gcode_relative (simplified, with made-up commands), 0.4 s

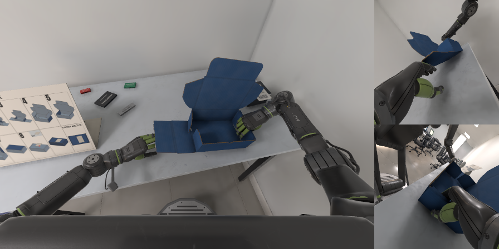R 446 -267 823, -9 25 -96, -37 89 27, 3, tips 16 40 125, 22 59 125, 5 56 125, -13 54 121, -27 53 108. L 359 139 832, 32 -56 -76, -39 66 -64, 54, tips 19 -37 125, 21 -106 124, 4 -106 125, -13 -107 122, -28 -104 102. Base. Head 0 55. Camera 94 0 1417, 57 0 -82, 0 -100 0

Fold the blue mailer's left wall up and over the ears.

T1 G91 G1 X0.0 Y1.2 Z0.3 A-4.7 B-1.1 C-0.1 S0.0
T2 G91 G1 X0.0 Y0.0 Z0.0 A0.0 B0.0 C0.0 S54.4
T2 M100 (middle) 1.0 -0.6 -0.3
